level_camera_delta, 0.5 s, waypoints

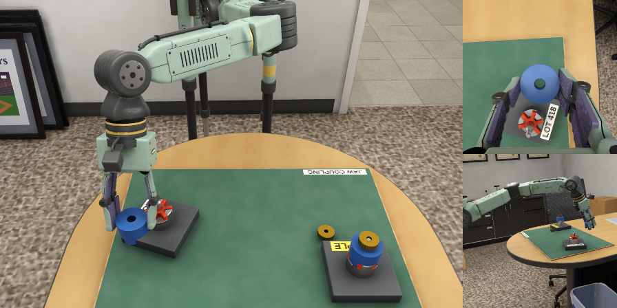R -176 533 471, -2 93 -38, -100 0 7, 53. Base. Camera 674, -1 64 77, 100 1 0

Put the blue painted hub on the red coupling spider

R522486583501472500489 B500500500
